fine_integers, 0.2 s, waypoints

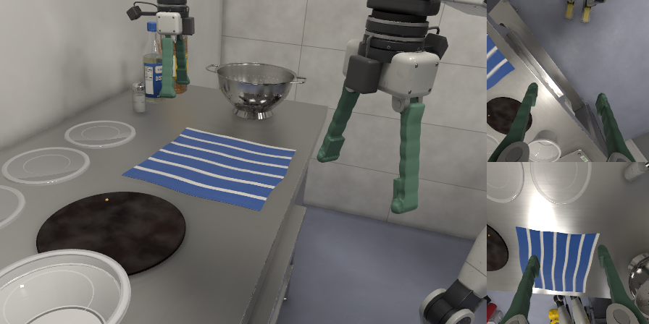R 639 -586 146, -1 8 -100, -55 -83 -6, 124. L 586 -27 183, 0 0 -100, 0 100 0, 124. Camera 949 301 421, -44 -78 -45, -88 46 7
63865,-58567,14584,-29400,8885,511,12400,58576,-2730,18341,-2,31412,1,12400

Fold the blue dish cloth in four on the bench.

63992,-60173,15358,-29977,8364,176,12400,58572,-2723,18360,-6,31408,3,12400
